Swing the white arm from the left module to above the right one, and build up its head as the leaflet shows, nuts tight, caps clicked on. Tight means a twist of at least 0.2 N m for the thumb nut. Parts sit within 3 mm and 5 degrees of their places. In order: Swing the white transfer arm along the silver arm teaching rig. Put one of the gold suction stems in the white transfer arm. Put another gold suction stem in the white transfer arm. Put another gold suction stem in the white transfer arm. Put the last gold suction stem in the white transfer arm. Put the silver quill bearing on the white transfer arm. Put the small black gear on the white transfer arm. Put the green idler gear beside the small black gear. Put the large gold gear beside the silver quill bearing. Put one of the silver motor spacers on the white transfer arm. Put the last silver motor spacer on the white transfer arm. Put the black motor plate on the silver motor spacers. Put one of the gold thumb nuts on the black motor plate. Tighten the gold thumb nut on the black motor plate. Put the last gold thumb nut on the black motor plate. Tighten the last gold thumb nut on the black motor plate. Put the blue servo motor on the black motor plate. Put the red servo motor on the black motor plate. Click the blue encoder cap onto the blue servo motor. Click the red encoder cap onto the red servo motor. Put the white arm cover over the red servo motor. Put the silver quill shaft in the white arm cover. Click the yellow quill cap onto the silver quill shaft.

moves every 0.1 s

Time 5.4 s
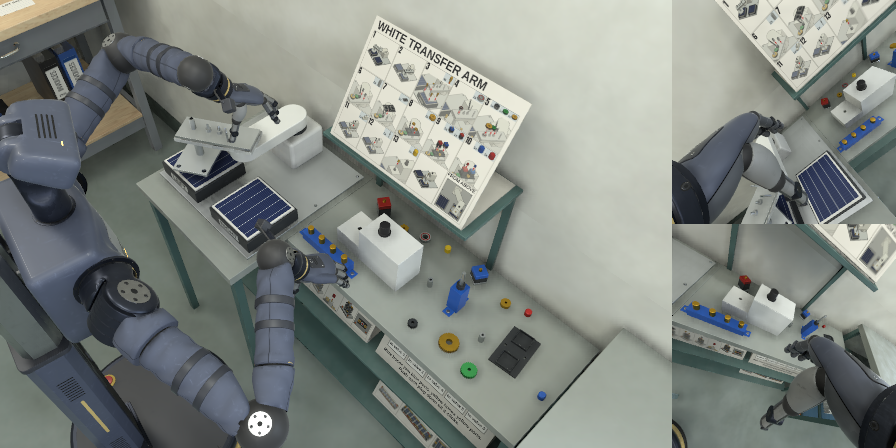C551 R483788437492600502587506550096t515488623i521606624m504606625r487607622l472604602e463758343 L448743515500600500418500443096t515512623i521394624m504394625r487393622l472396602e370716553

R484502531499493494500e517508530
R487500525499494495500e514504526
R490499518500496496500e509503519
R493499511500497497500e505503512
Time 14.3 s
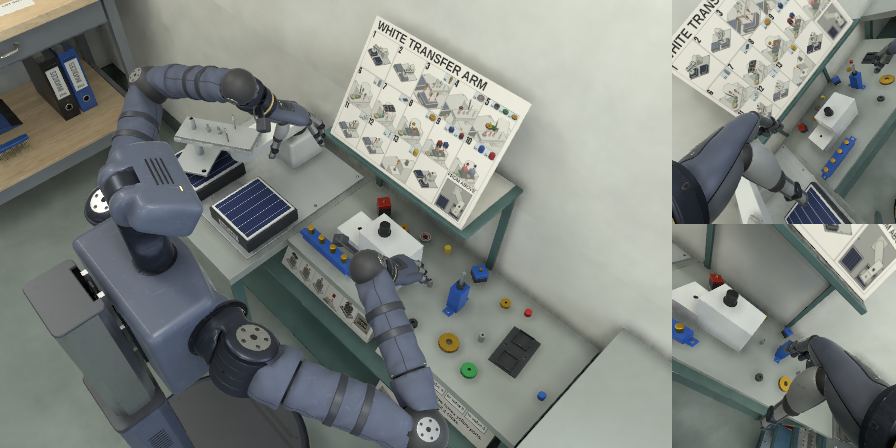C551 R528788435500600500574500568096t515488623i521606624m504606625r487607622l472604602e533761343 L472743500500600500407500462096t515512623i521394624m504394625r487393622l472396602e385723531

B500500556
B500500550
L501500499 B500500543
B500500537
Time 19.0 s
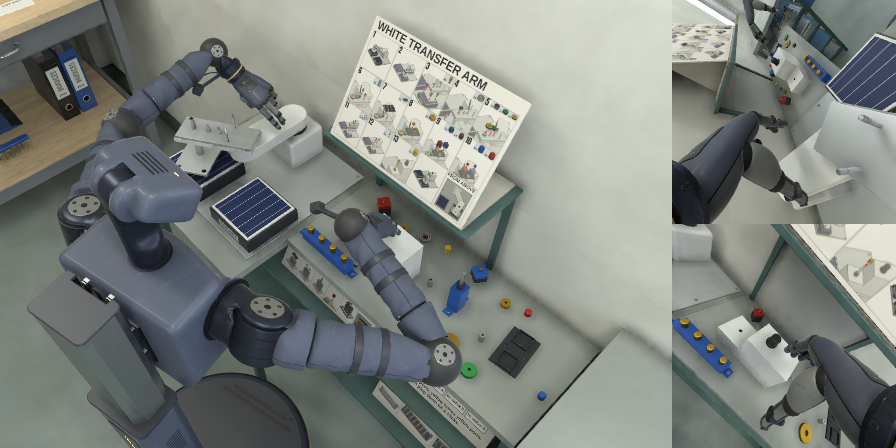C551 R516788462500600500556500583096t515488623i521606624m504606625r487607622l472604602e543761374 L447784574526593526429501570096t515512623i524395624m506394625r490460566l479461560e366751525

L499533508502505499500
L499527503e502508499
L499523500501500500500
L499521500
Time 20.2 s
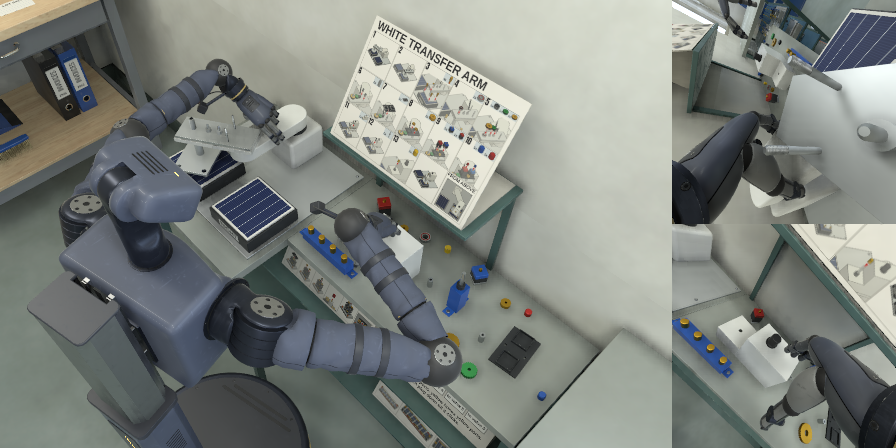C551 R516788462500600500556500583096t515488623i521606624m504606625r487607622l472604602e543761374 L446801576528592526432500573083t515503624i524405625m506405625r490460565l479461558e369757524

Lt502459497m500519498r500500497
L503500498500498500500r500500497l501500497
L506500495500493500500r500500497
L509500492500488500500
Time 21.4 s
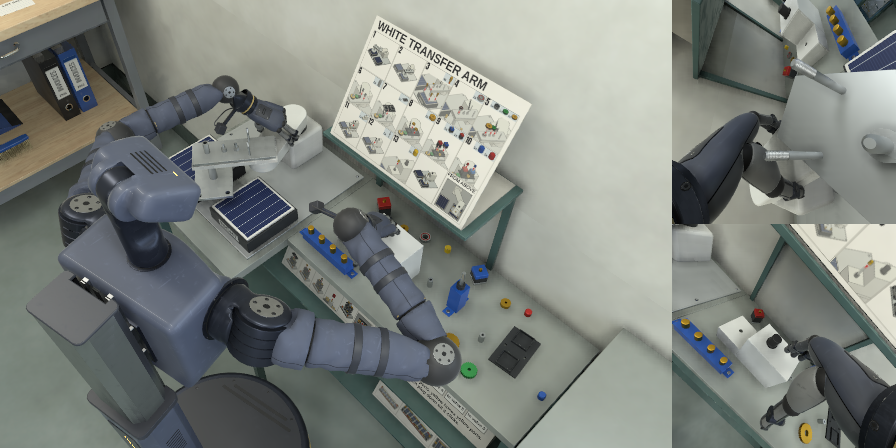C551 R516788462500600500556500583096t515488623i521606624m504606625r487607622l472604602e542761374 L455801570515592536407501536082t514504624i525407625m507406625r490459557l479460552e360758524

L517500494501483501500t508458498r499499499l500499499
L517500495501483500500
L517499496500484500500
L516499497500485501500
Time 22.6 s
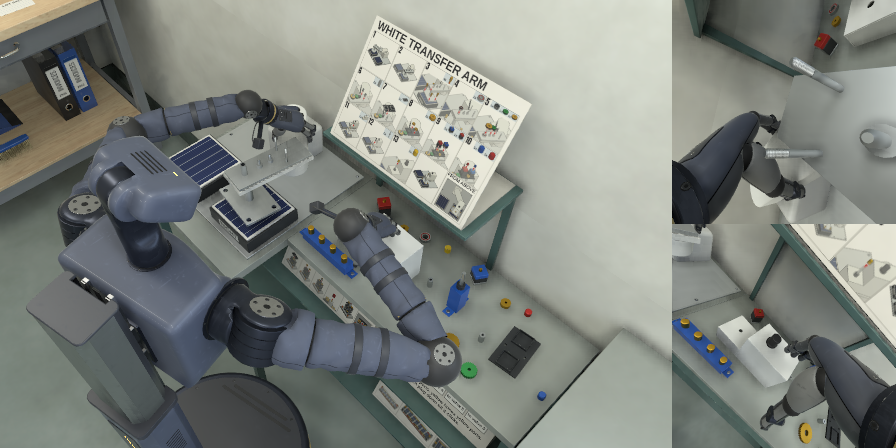C551 R516788462500600500556500583096t515488623i521606624m504606625r487607622l472604602e542761374 L465801569497592539400500491082t515504624i524407626m507406625r490457556l478459551e368756525

hold
L505499499500497500500
hold
hold
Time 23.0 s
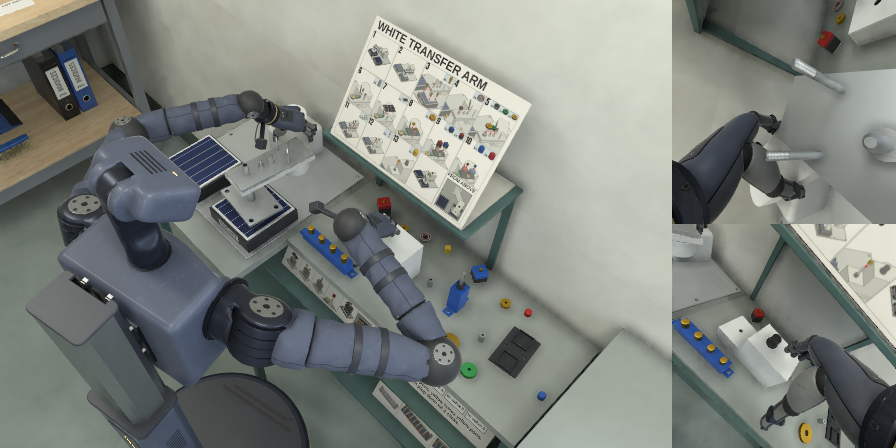C551 R516788462500600500556500583096t515488623i521606624m504606625r487607622l472604602e542761374 L466801569496592538401500489082t514504624i524407626m507406625r490457556l478459551e369756525

L502500499501500500500t506476502i498511501m499509500
L501500499500502500500t501498500i500501500m500501500
L501500499500501501500t500502500i500499500m500499500
Lt499502500i501498500m500497500
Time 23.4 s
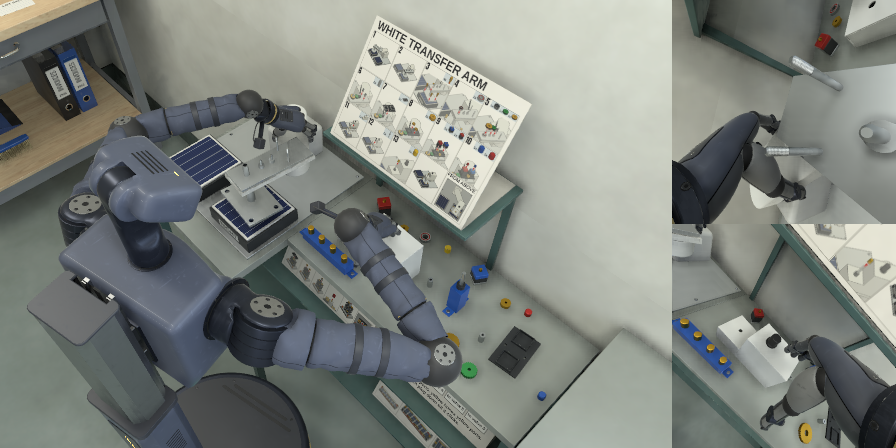C551 R516788462500600500556500583096t515488623i521606624m504606625r487607622l472604602e542761374 L466801569497592539400500492086t515506623i524406625m506405625r490457556l478459551e368756525

Lt499503500i500497500m500496500
L499497500t500504500i500492500m500492500r500501502l500501501
L499487500t501505499i499494500m500491500r500501504l500501503e497491501
L499474500t502497501i500502500m500505500r500502510l501502509
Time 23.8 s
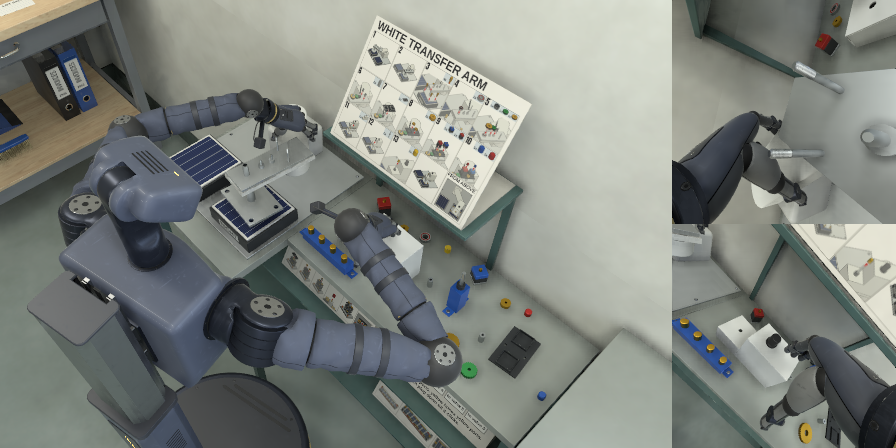C551 R516788462500600500556500583096t515488623i521606624m504606625r487607622l472604602e542761374 L466799569497592539400500492096t514512623i524398625m506397626r490458558l478460552e368754525

L500463498i500511500m500511500
L501458493499499500500t500496501i500511499
L502458481497497499500i500510500m500511500r500500501
L502462469495496499500i500511500m500512500
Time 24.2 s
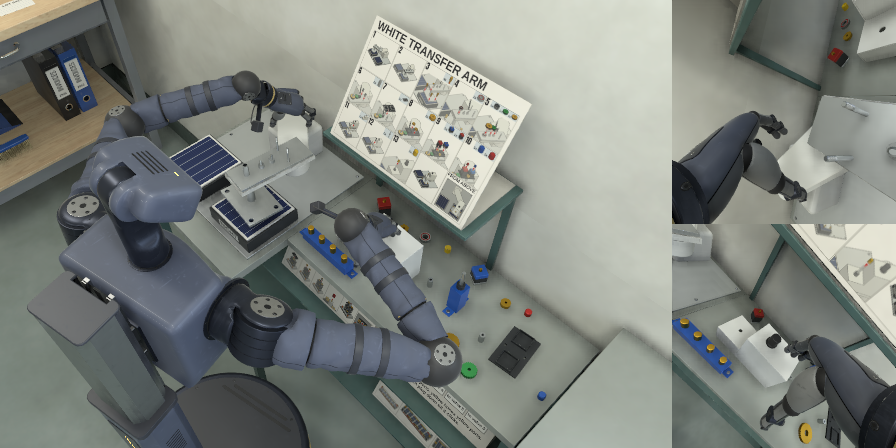C551 R516788462500600500556500583096t515488623i521606624m504606625r487607622l472604602e542761374 L466782565497593537401500490082t515508624i524411625m506410626r490460566l479461560e368747526

L501470459495494500500i500512500m500512499e498482501
L501478453495493500500i500511500m500512500
L500489449494492499500i500512500m500512500
L499500449494491499500t500497501i500504500m500505500
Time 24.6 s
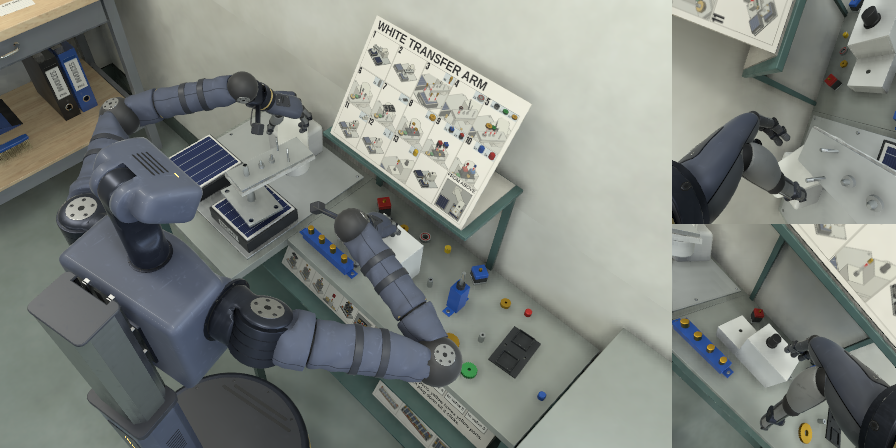C551 R516788462500600500556500583096t515488623i521606624m504606625r487607622l472604602e543761374 L466773545494595530402500480067t515508624i524426626m506426626r490460566l479461560e366742526

L501513452495489499500t501486502i499503499m500502499r500500499l500500499
L504525456494488499500t500496500i500504500m500504500r501500500
L507535462493487498500t500491499r500500501
L510539467492487497500t500493499r500500501
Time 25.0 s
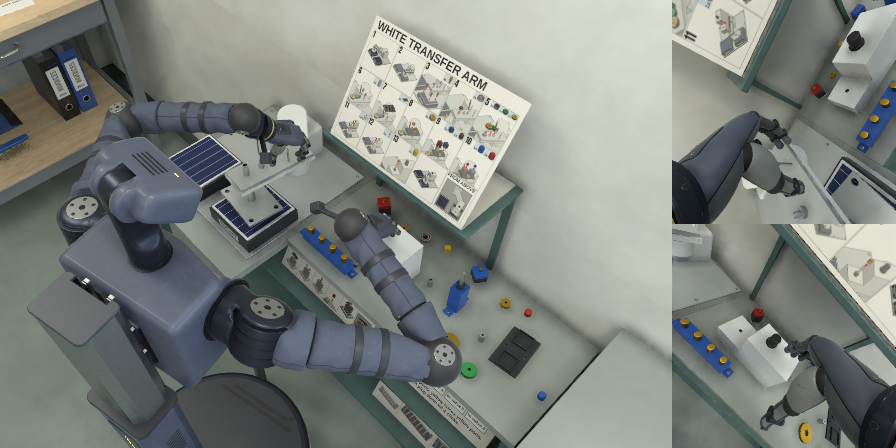C551 R516788462500600500556500583096t515488623i521606624m504606625r487607622l472604602e543761374 L467782526492598520407500463053t515499625i524431626m506431625r491460566l479461559e370746526

L510541472491487496500t500490500l500500501e512522498
L508542475490487494500t500488500
L508540477489487493500t500487500
L508539479488488492500t500487500
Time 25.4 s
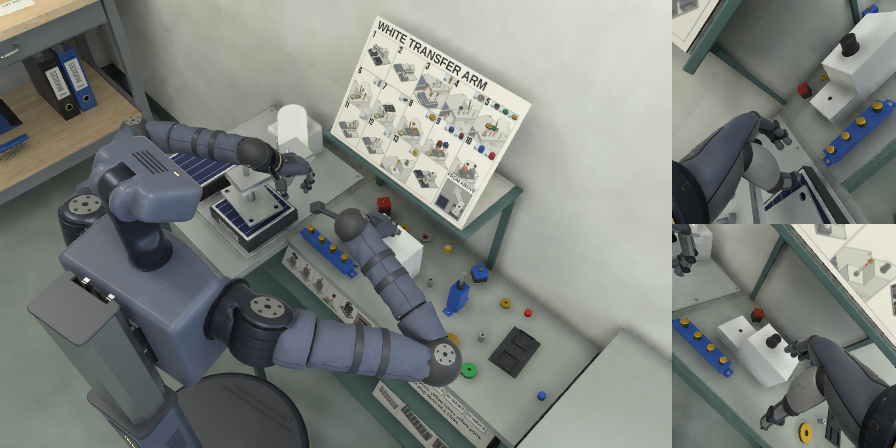C551 R516788462500600500556500583096t515488623i521606624m504606625r487607622l472604602e542761374 L471800514497600504416500446037t515485625i524432626m506432625r490460567l478461560e374757524

L508535483488489491500t500494499i500503499m500503499r500500499
L507533485489491491500t501483496i499509498m500509497r500500497l501500498
L507531490491493492500t500497500i500501500m500501500r500500499l501500500e495523493
L506528494493495494500t501489498i499503499m500503499r500500499l500500499e496518494
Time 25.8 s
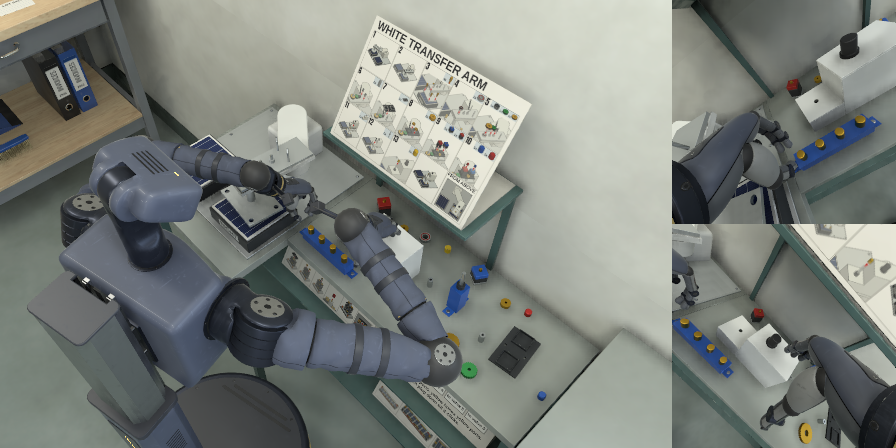C551 R516788462500600500556500583096t515488623i521606624m504606625r487607622l472604602e542761374 L474815507510599489424500435017t516470623i523438624m506438624r490460565l479461559e373769521

L503518498496497496500t499503502i500495501m500495502r500500501l500500501
Lm500496501r500500501
Li501496501
L500499500
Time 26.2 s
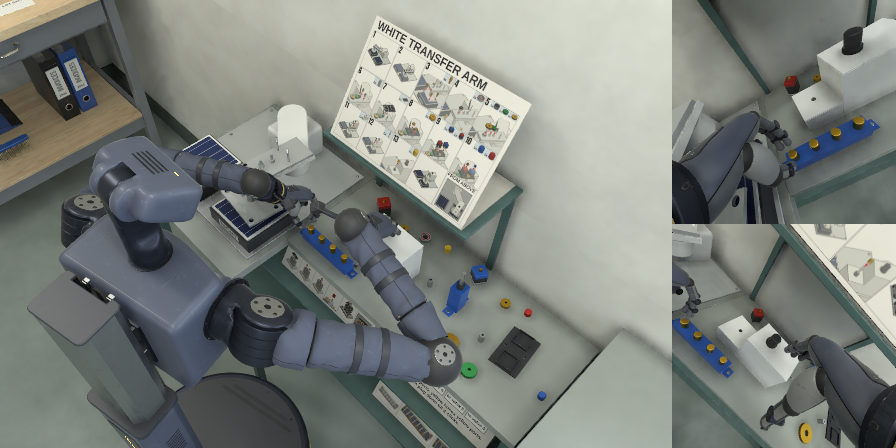C551 R516788462500600500556500583096t515488623i521606624m504606625r487607622l472604602e543761374 L475819506514598485426500433025t515473625i524433625m506433625r490460566l479461560e372773520

L501501500t500501500
L504507503
L506514504
L505517504
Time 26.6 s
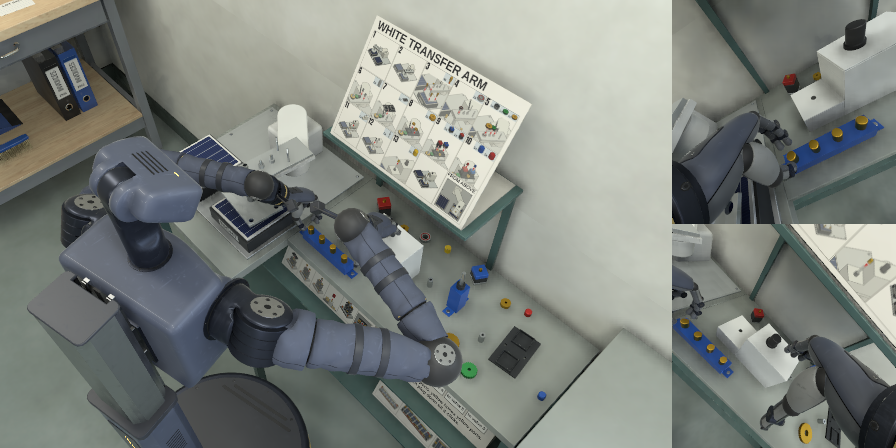C551 R516788462500600500556500583096t515488623i521606624m504606625r487607622l472604602e543761374 L477823507514598485426500433026t515474625i524433625m506432625r490460566l479461560e374774519

L503515503
L501513501
L500512500t500495500i500504500m500504500
L500508499t500494500i500505500m500505500
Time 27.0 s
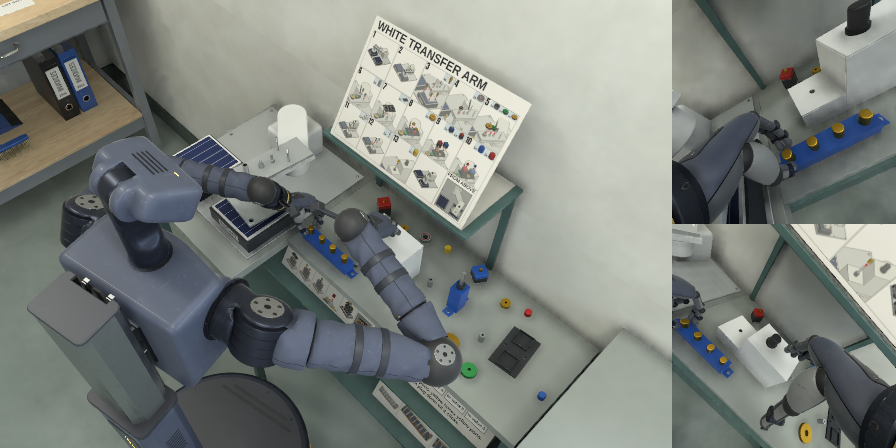C551 R516788462500600500556500583096t515488623i521606624m504606625r487607622l472604602e542761374 L478829508514598485426500433021t515471625i524435625m506435625r490460566l479461560e374777518

Li500505500m500505500
Lt500495500i500505500m500505500
Lt500495500i500505500m500505500
Lt500500499i500506500m500505500
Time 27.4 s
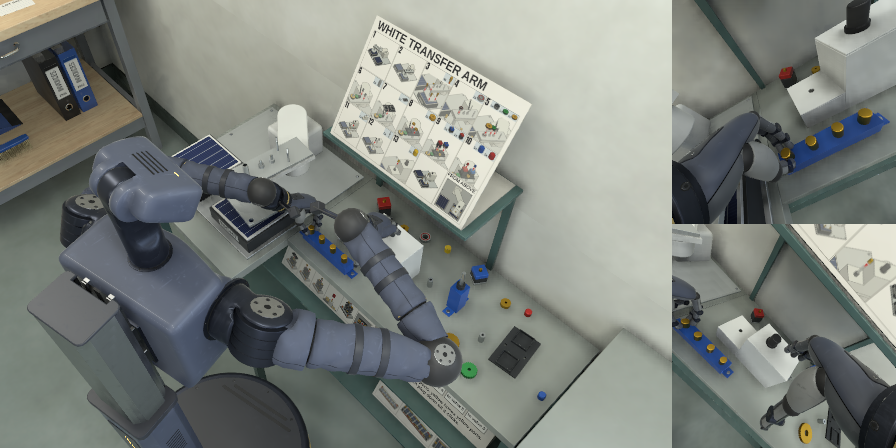C551 R516788462500600500556500583096t515488623i521606624m504606625r487607622l472604602e542761374 L478829507514598485426500433012t515468625i524441626m506440626r490460566l479461560e374777518

Lt500497499i500501499m500501499
Lt501490497i499503498m500503498r500500499l500500499
Lt502483495i498504498m499505497r500500497l500500497
Lt502480494i498508498m499508497l501500497
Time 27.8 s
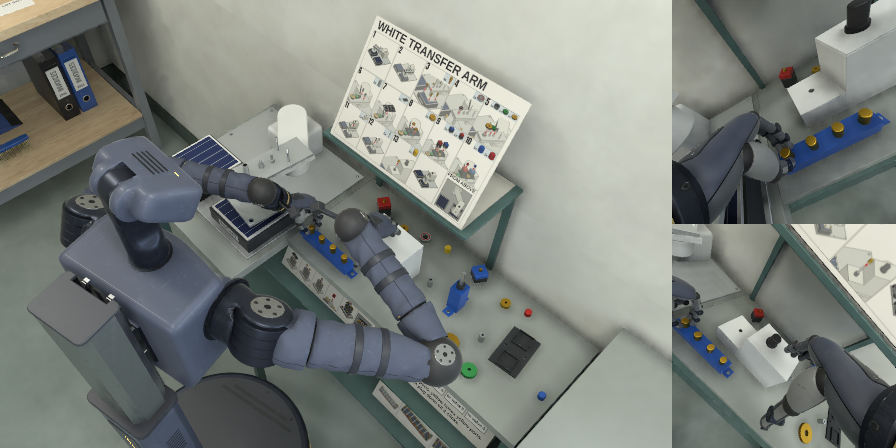C551 R516788462500600500556500583096t515488623i521606624m504606625r487607622l472604602e542761374 L478829507514598485426500433010t515466624i524441625m506440625r490460564l479461558e374777518

Lt501482494m499509496r500500497
L500498501i499509497m500509496r500500497l501499497
L500488501
L500476501r500500497l500500498
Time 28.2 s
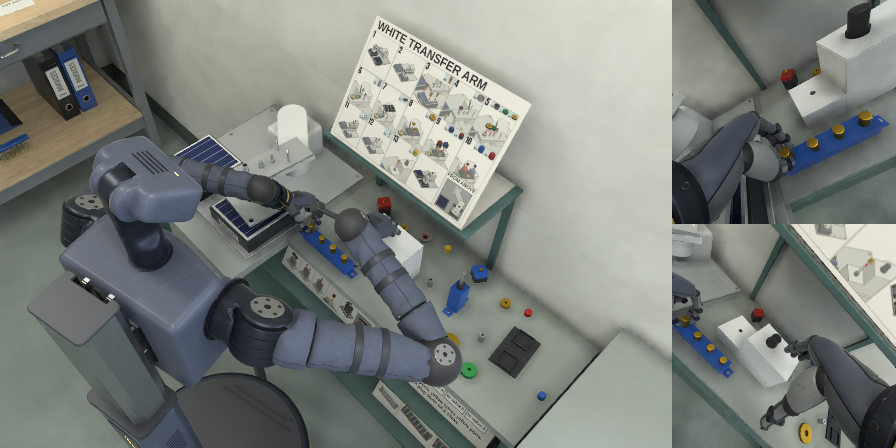C551 R516788462500600500556500583096t515488623i521606624m504606625r487607622l472604602e542761374 L478826508514598485426500433009t515465624i524442625m506440625r490460561l479460555e374776518

L497465501r500500497l500500498e499481508
L493458503e495478509
L487454506501499500500e490475509
L482453509r499499498l500499498
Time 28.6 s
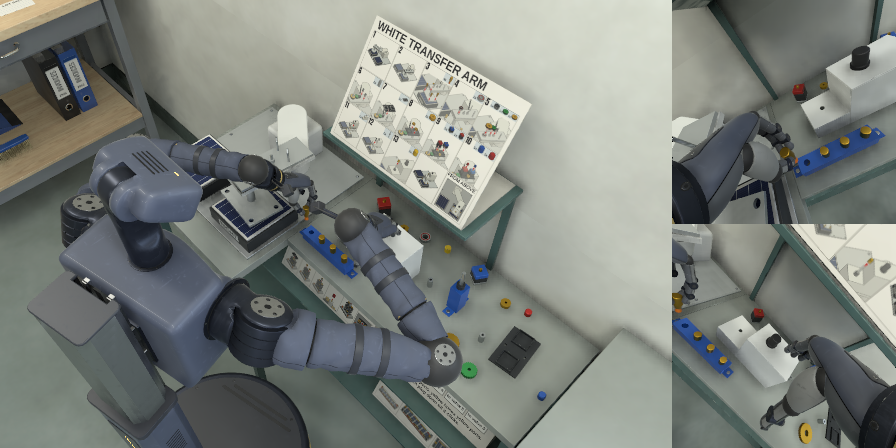C551 R516788462500600500556500583096t515488623i521606624m504606625r487607622l472604602e542761374 L474807510514598487427501432009t515465624i524442625m506440625r491460558l479460553e372768521

L479452512500499500500
L477453514500499500500
L476456518r500498499l500499499
L475458521500499501500
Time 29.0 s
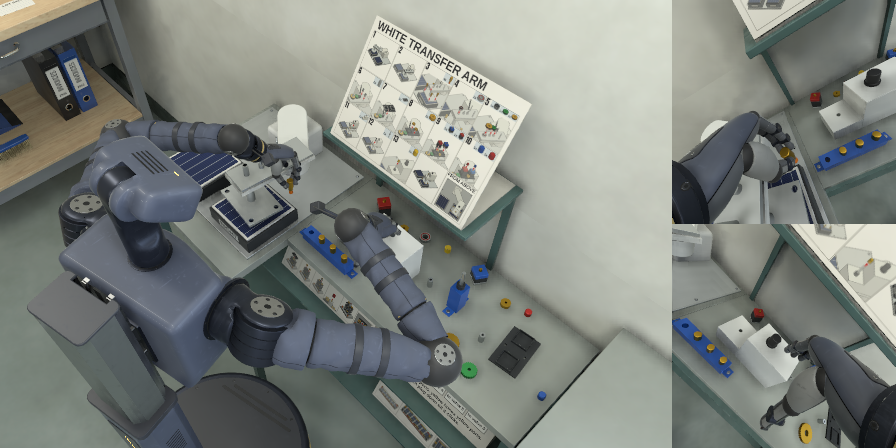C551 R516788462500600500556500583096t515488623i521606624m504606625r487607622l472604602e542761374 L464788517514598487428502431009t515465624i524442625m506440625r490458556l478459551e362758524

L474460525
L473463528500499500500e474479498
L470469531e470482496
L468477533e470487494
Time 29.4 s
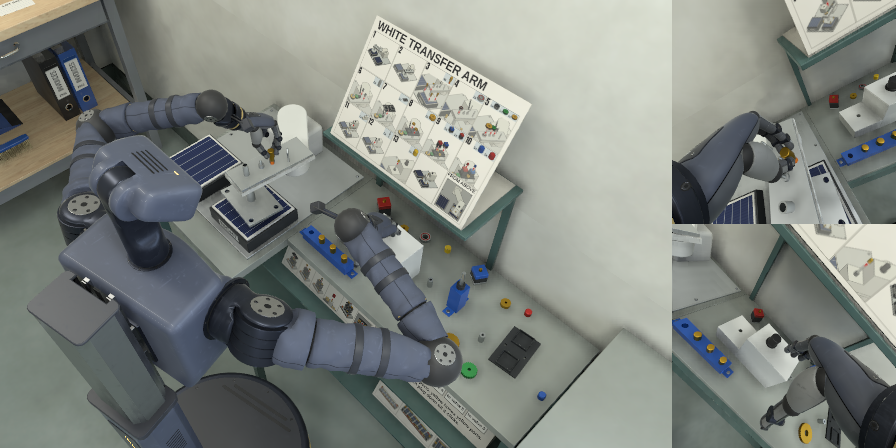C551 R516789462500600500556500583096t515488623i521606624m504606625r487607622l472604602e542761374 L452773529514598487428502430009t515465624i524442625m506440625r490458556l478458551e351749523

L465492534501501500500
L465506534
L467525530
L472536525500501500500
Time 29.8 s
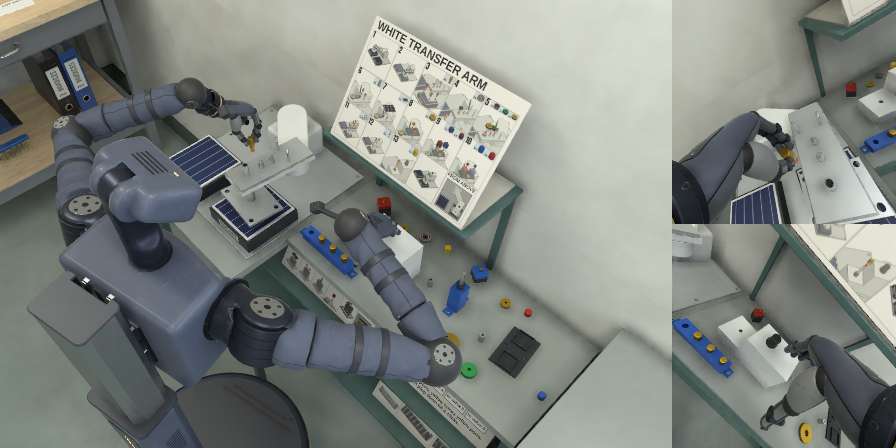C551 R516788462500600500556500583096t515488623i521606624m504606625r487607622l472604602e543761374 L438779543514598488428502431009t515465624i524442625m506440625r490458556l478458551e337749519

L479544519
L485547513501501500500
L492546506501501500500
L497541499e496509496
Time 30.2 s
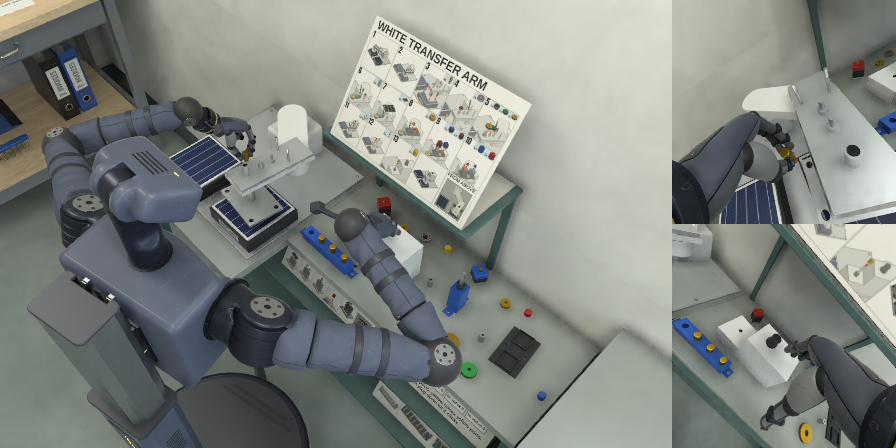C551 R516788462500600500556500583096t515488623i521606624m504606625r487607622l472604602e543761374 L433798548514598488426503432009t515465624i524442625m506440625r490458556l478458551e330755515

L500528497
L501516497
hold
hold
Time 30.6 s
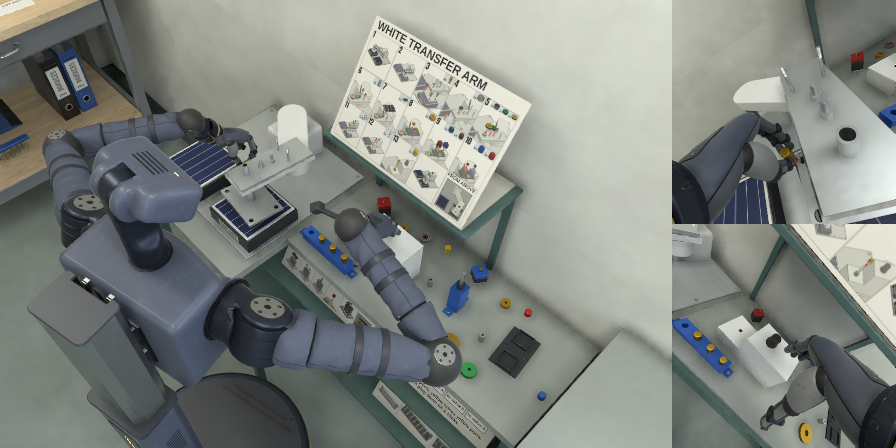C551 R516788462500600500556500583096t515488623i521606624m504606625r487607622l472604602e543761374 L433804547514598489427503432009t515465624i524442625m506440625r490458556l478458551e330757514

hold
L500500500
hold
L502501498
L503501495
L504502494
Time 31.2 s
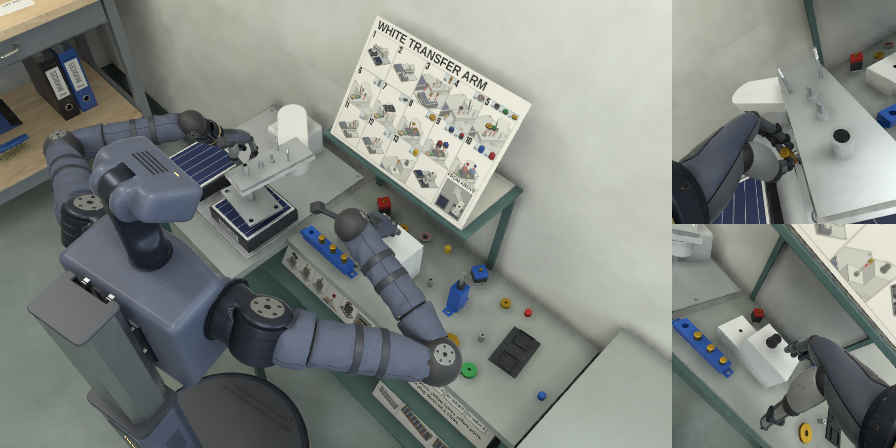C551 R516788462500600500556500583096t515488623i521606624m504606625r487607622l472604602e543761374 L434805546514598489427503432009t515465624i524442625m506440625r490458556l478458551e330757514

L504502495
L502502497
L501502499
L500502500
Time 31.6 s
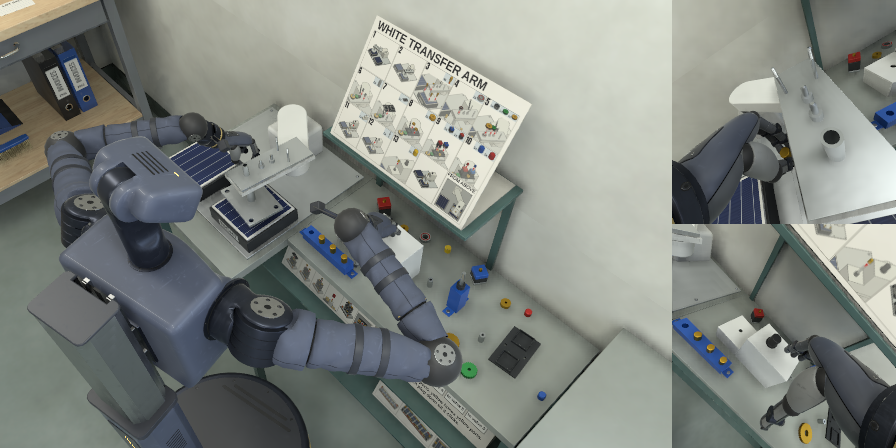C551 R516788462500600500556500583096t515488623i521606624m504606625r487607622l472604602e543761374 L435806545514598489427503432009t515465624i524442625m506440625r490458556l478458551e331758515

L500502500
hold
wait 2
L500501499
L500502499
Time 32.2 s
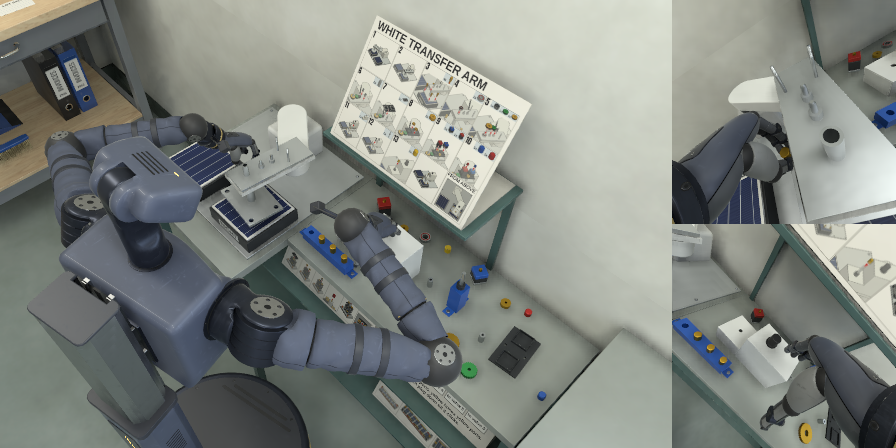C551 R516788462500600500556500583096t515488623i521606624m504606625r487607622l472604602e542761374 L435806545514598489427503432009t515465624i524442625m506440625r490458556l478458551e331758515

L500503499t501484495r500499500
L500503499
L500504499
L500504500
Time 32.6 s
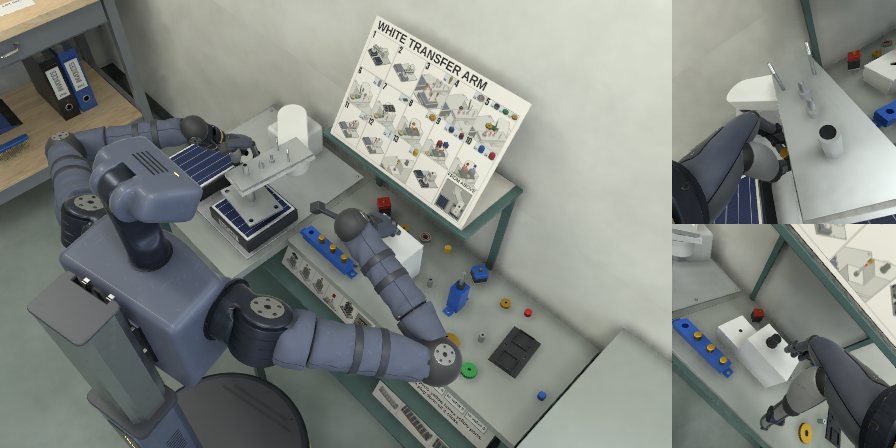C551 R516788462500600500556500583096t515488623i521606624m504606625r487607622l472604602e543761374 L435808544514598489427503432009t515465624i524442625m506440625r490457556l478458551e331759514

L499503500
L499502500
L500501500
hold
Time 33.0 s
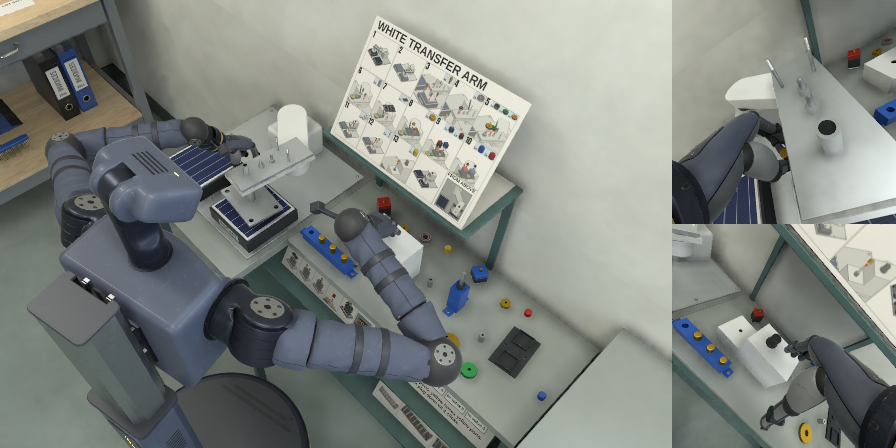C551 R516788462500600500556500583096t515488623i521606624m504606625r487607622l472604602e543761374 L435809544514598489427503432009t515465624i524442625m506440625r490457556l478458551e331759514

hold
hold
L500505499
L500511499
L500511499
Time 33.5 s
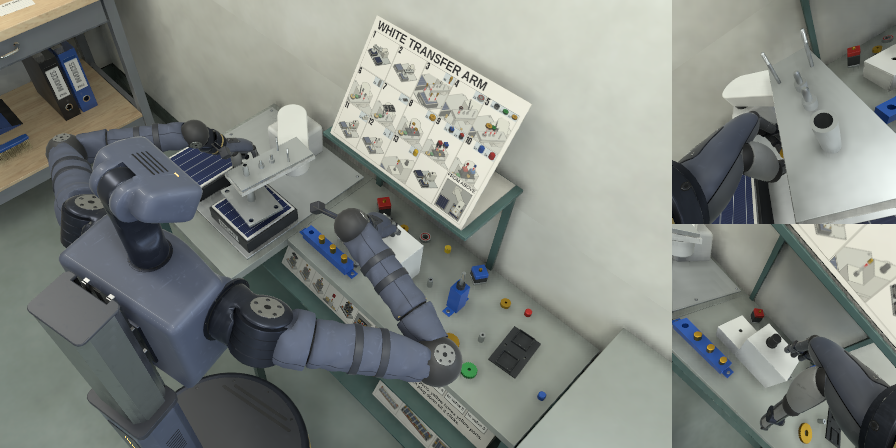C551 R516788462500600500556500583096t515488623i521606624m504606625r487607622l472604602e543761374 L435812544514598489427503432009t515465624i524442625m506440625r490457556l478458551e331760514

L500507500
hold
L500501499
hold
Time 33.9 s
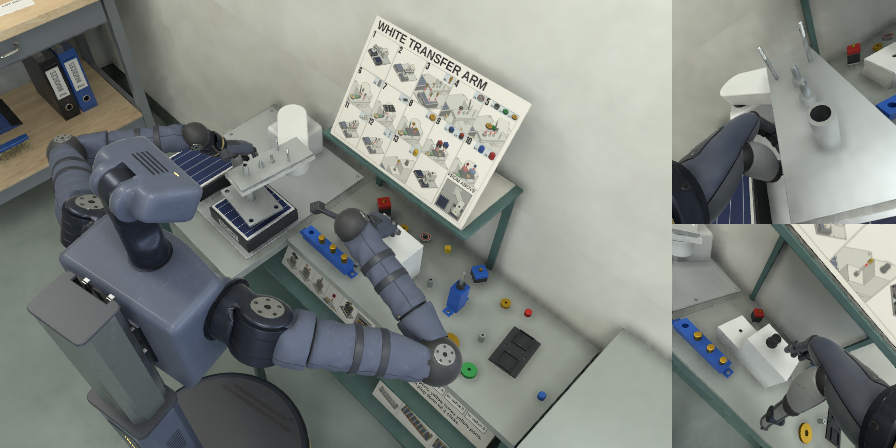C551 R516788462500600500556500583096t515488623i521606624m504606625r487607622l472604602e543761374 L435813544514598489427503432009t515465624i524442625m506440625r490457556l478458551e331761514

hold
L500500500t501488496i498506498m500507497
Lt500496499i499502499m500502499
Lt500501500i500499500m500499500
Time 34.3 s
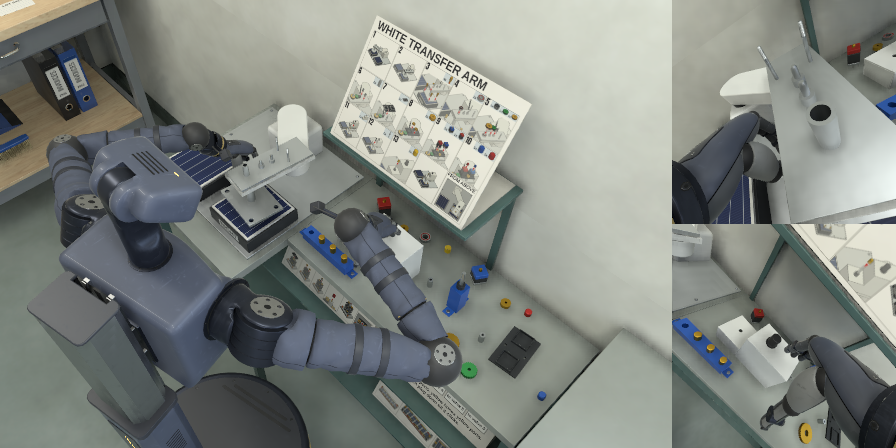C551 R516788462500600500556500583096t515488623i521606624m504606625r487607622l472604602e543761374 L435813544514598489427503432011t515466625i524442625m506440625r490457556l478458551e331761514

L499498500t500502500i500498500m500498500
L495489503t500503500i500497500m500497500
L491477507t500499500i500500499m500500499
L488464507500501500500t500504500i500495500m500496500
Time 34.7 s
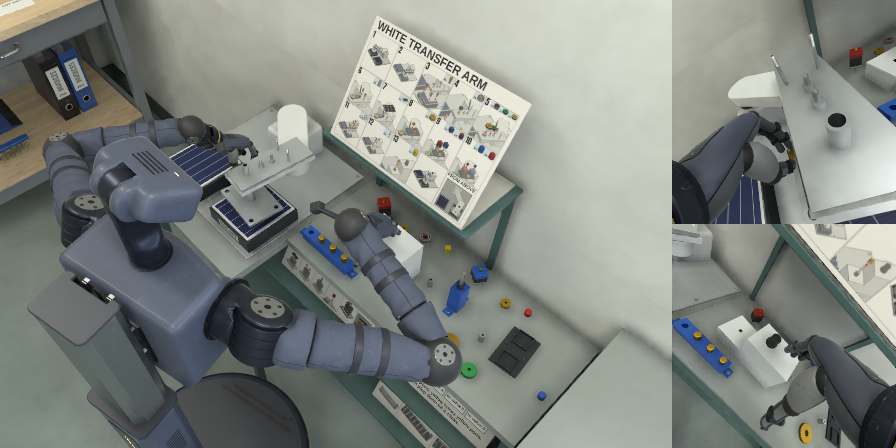C551 R516788462500600500556500583096t515488623i521606624m504606625r487607622l472604602e543761374 L432807546514598489426503432015t515468625i524440625m506437625r490457556l478458551e330759514

L488455503500502500500t500506500i500493500m500495500r500500503l500501501
L494452491499503500500r500502506l500502505
L502453479499503500500t500503500m500498500r500501504l500501504e500484502
L509457470499503501500r500502506l501501506e505485505
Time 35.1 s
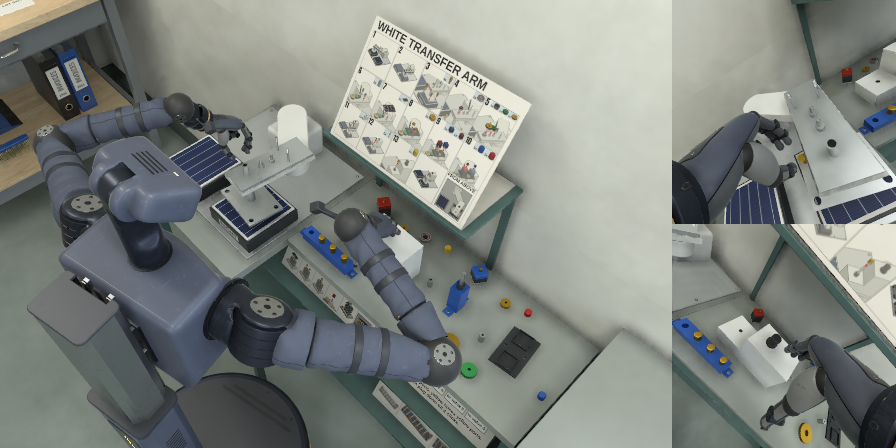C551 R516788462500600500556500583096t515488623i521606624m504606625r487607622l472604602e543761374 L431786541514598488424503435026t514474625i524432625m506432625r490458561l478460555e327752513

L513463464499503501500
L520474460499504500500r500502503l501501504
L526487458500504500500r500500502
L531505462500503500500l500500501
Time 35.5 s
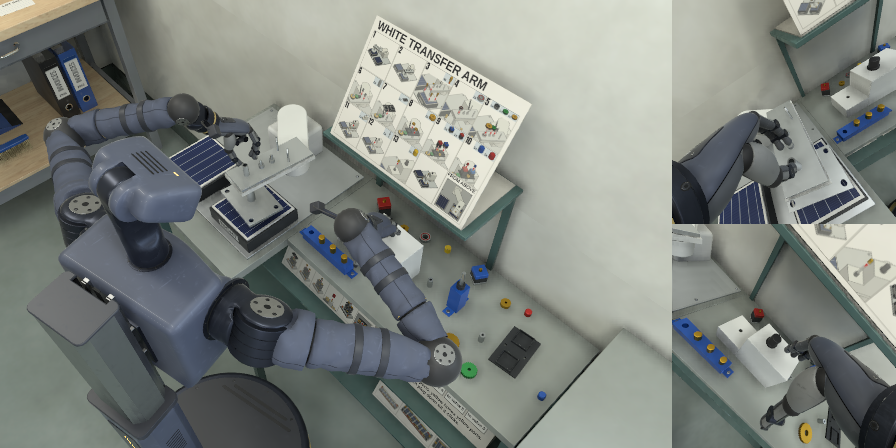C551 R516788462500600500556500583096t515488623i521606624m504606625r487607622l472604602e542761374 L439777523513598487421502439027t514474625i524432625m506432625r490460565l479461559e333749517

L535521467499503500500
L536531472
L535535475499502500500e536517509
L535536477
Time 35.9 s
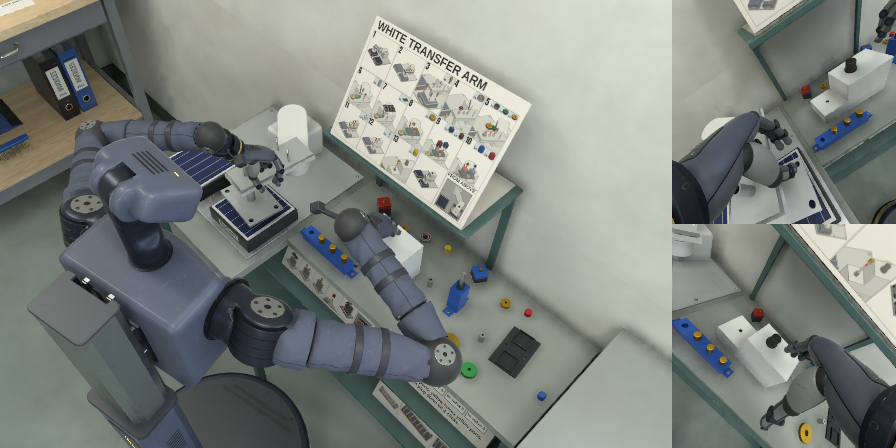C551 R516788462500600500556500583096t515488623i521606624m504606625r487607622l472604602e542761374 L454791511512598485419501442027t514474625i524432625m506432625r490460566l479461560e348756522

L536535480500501500500
L537536481
L538536482
L538535482500499500500
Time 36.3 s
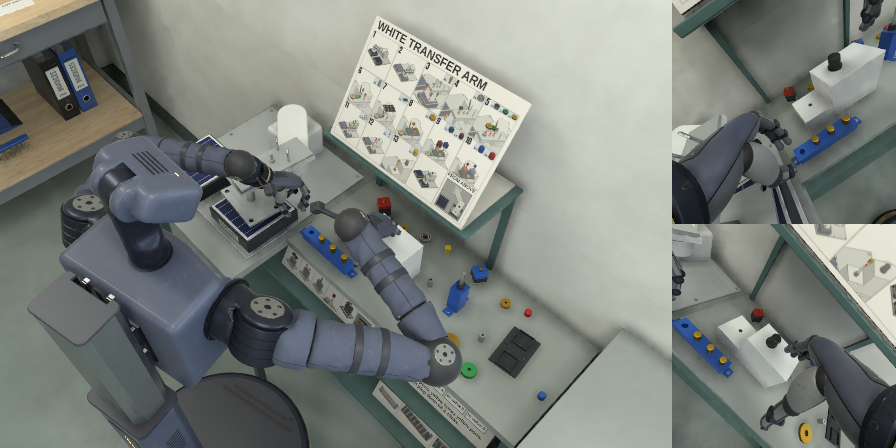C551 R516788462500600500556500583096t515488623i521606624m504606625r487607622l472604602e543761374 L471806503511598485418500442027t514474625i524432625m506432625r490460566l479461560e366766522

L537534483499498500500
L531532488e531517492
L523527493
L511516497
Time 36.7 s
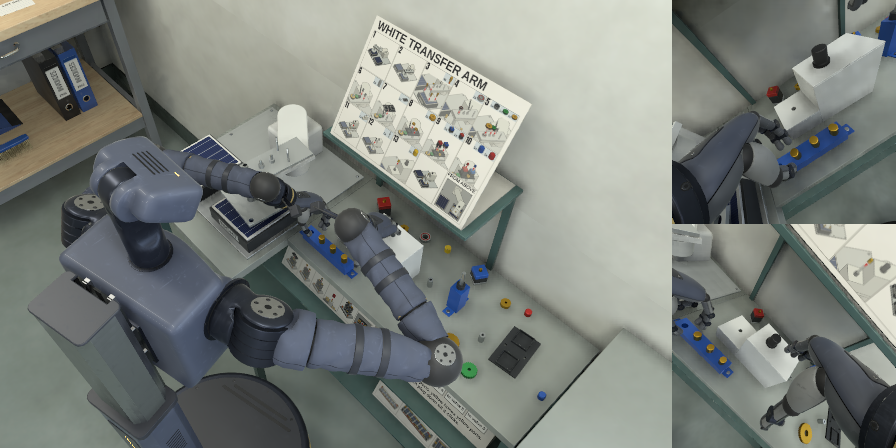C551 R516788462500600500556500583096t515488623i521606624m504606625r487607622l472604602e542761374 L482819498511598484419499441027t514474625i524432625m506432625r490460566l479461560e380774519

L503506499
L500500501
hold
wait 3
L499499501
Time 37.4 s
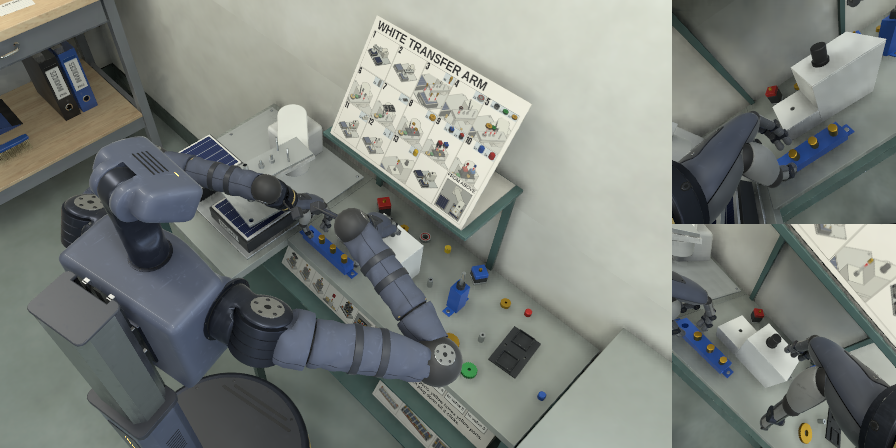C551 R516788462500600500556500583096t515488623i521606624m504606625r487607622l472604602e542761374 L483819498512598484419500441027t514474625i524432625m506432625r490460566l479461560e380775518

hold
hold
hold
L504508501
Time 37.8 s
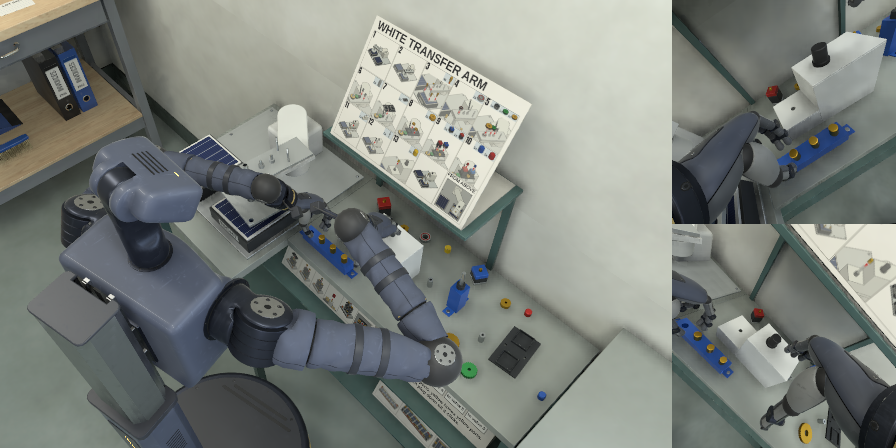C551 R516788462500600500556500583096t515488623i521606624m504606625r487607622l472604602e542761374 L483819498512598484419500441027t514474625i524432625m506432625r490460566l479461560e380775518

L507516502
L507518502
L504515501
L502513500
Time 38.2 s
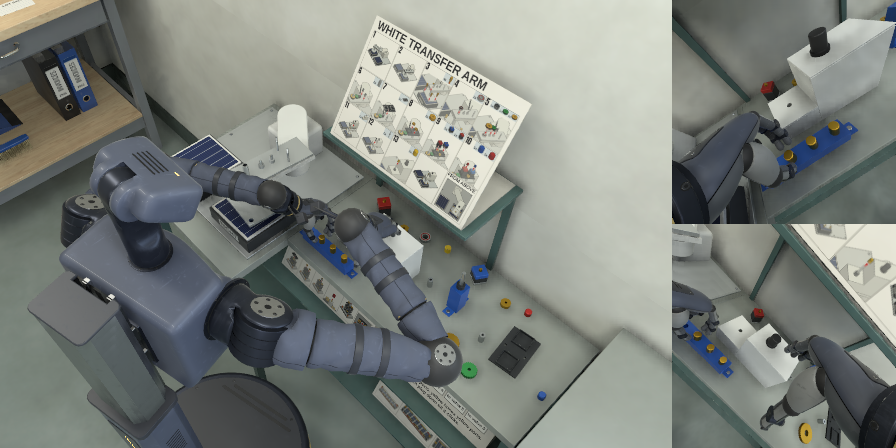C551 R516788462500600500556500583096t515488623i521606624m504606625r487607622l472604602e542761374 L485827499511598484419500441027t514474625i524432625m506432625r490460566l479461560e382778516

L500512500t501494500i500503500m500504500
L500507500i500504500m500505500
L500503501500499500500t500494500i500504500m500505500
L500500500t500495500i500504500m500505500
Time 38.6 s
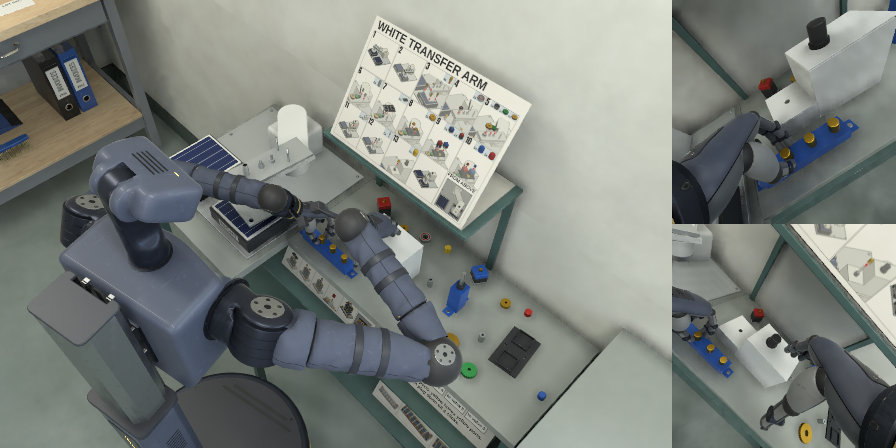C551 R516788462500600500556500583096t515488623i521606624m504606625r487607622l472604602e543761374 L485829499512598484420500440016t515468625i524436625m506438625r490460566l479461560e382779515

Lt500495500i500504500m500505500
Lt500500499i500504500m500505500
Li500505500m500500499
Lt500500499i500505500
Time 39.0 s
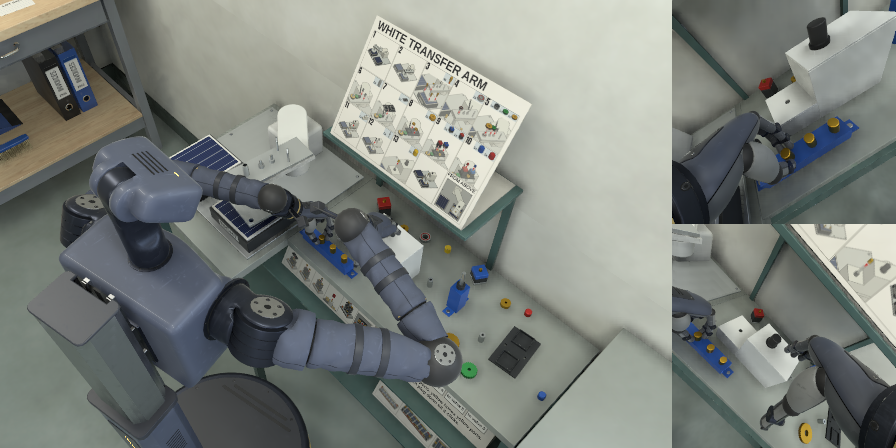C551 R516788462500600500556500583096t515488623i521606624m504606625r487607622l472604602e543761374 L485829499512598484420500440013t515469624i524441625m506440625r490460566l479461560e382780515

Li499505500
Lt500495499i499501499m500503499
Lt501490497i499503498m500506498r500500498l500500498
L500498500t501489497r500500497l501500497
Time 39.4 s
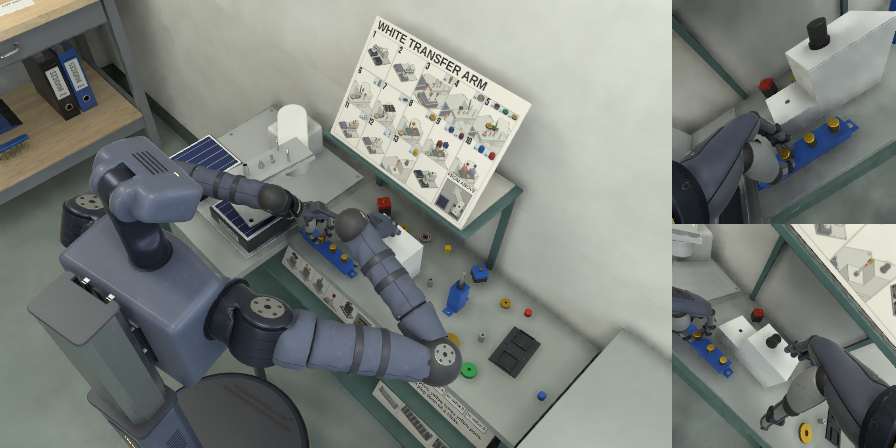C551 R516788462500600500556500583096t515488623i521606624m504606625r487607622l472604602e543761374 L485829499512598484420500440011t515467624i524442625m507440625r490459565l479461558e382780515

L500488500t501489497i499504499
L499477500t501489497i499505498m499506498r500500497l501499497e500487506
L493467502r500500497e495482509
L486462504500501500500l500500498e488481510
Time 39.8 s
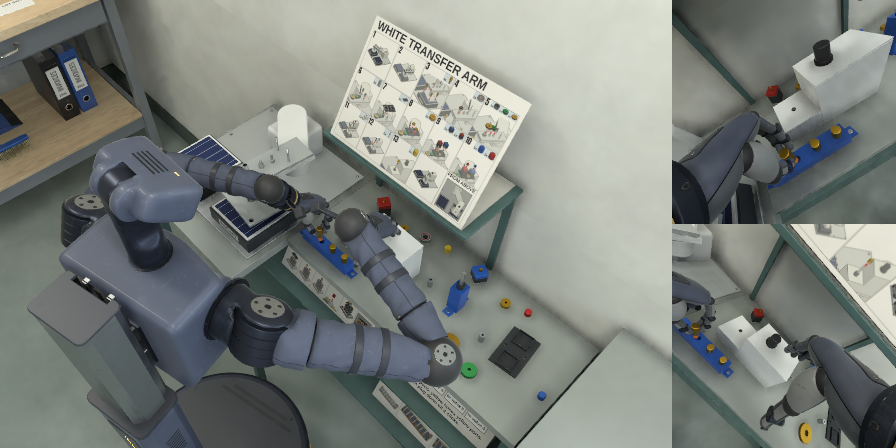C551 R516788462500600500556500583096t515488623i521606624m504606625r487607622l472604602e542761374 L483818499512598484420500440010t515467624i524443625m506441625r490460561l479460555e381775518

L477460507t501488497r500500497l500500498e479479511
L469460509501501500500t501487496i499505498m500507497l500500498e471477511
L465461511501501500500t501485495i498506498m500508497r500499497l500499498e466477509
L464462511500502500500i498507498l500499498e464477506
